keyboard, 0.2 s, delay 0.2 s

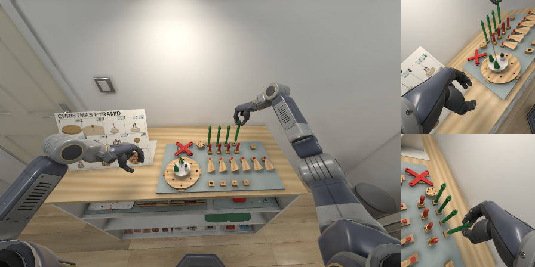R 209 434 565, 0 100 0, -64 0 77, 6, tips 15 35 124, 24 57 125, 6 56 125, -10 42 56, -22 42 51. L -263 459 318, 13 99 -5, -35 0 -94, 36, tips 15 -21 124, 24 -72 125, 6 -73 125, -10 -40 66, -21 -39 60. Base. Camera 621, 0 67 74, 100 0 0

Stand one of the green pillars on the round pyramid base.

R> r17 s2 x6
